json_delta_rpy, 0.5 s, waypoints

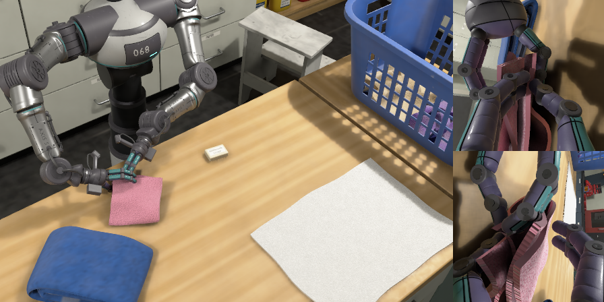R 412 -236 46, 38 82 -42, 38 28 88, 39, tips 0 -25 96, 8 25 97, -8 26 97. L 387 -229 41, 51 -83 -23, -34 4 -94, 0, tips 0 6 97, 8 -4 98, -8 -5 98. Camera 1234 -649 1076, -53 46 -71, 61 79 5

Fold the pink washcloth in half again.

{"right": {"position": {"x": -1.6, "y": 1.2, "z": -12.0}, "rotation": {"roll": -0.6, "pitch": 0.7, "yaw": -0.9}, "grip": 0.43, "thumb": {"thumb_x": 0.0, "thumb_y": 3.2, "thumb_z": -0.8}, "index": {"index_x": 0.0, "index_y": -0.3, "index_z": 0.0}, "middle": {"middle_x": 0.0, "middle_y": 0.8, "middle_z": -0.3}}, "left": {"position": {"x": -5.0, "y": -6.4, "z": -4.0}, "rotation": {"roll": 4.2, "pitch": -2.3, "yaw": -0.7}, "thumb": {"thumb_x": 0.0, "thumb_y": -22.0, "thumb_z": -14.2}, "index": {"index_x": 0.0, "index_y": 17.8, "index_z": -10.3}, "middle": {"middle_x": 0.0, "middle_y": 19.3, "middle_z": -11.0}}}
